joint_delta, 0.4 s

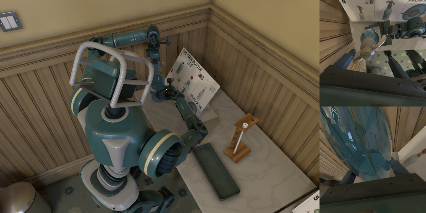R joints 60 -2 -78 58 -75 27 -52, 527 236 858, 17 90 -39, 98 -19 0, 87. L joints 111 43 -96 87 -74 99 6, 499 232 1057, 0 -1 -100, -63 -78 1, 98. Torso joints 353. Base. Camera -302 -517 1863, 52 46 -72, 66 -75 -1

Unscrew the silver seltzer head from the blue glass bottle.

R502500497501498499506490 L470472491447476475469454
